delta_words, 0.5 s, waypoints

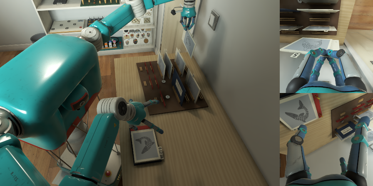R 23 573 402, 48 76 43, 61 -64 46, 125, tips 0 -69 124, 92 0 112, 0 69 124, -92 0 112. L 276 505 981, 9 100 0, -82 8 57, 2, tips 0 8 122, 8 0 123, 0 -8 123, -8 0 122. Base. Camera 1549, 0 74 67, 100 0 0

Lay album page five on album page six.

R right 10 up 5 tipaway 5 cw 7 tipright 1 open 1t500497499i504500496m500504499r496500496 L left 74 down 10 near 178 tipnear 8 ccw 9 tipleft 17 close 2t500478484i467500472m500533471r530500474 B500500500
